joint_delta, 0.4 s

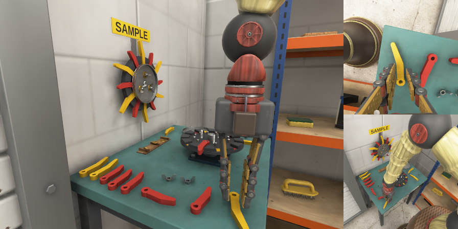R joints -4 16 45 106 0 12 -95, 443 28 41, 0 0 -100, 99 15 0, 23. Torso joints 317. Base. Camera 430 372 260, 39 -90 -21, -92 -39 0

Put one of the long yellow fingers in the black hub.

R500517509489499486501500 B500500500
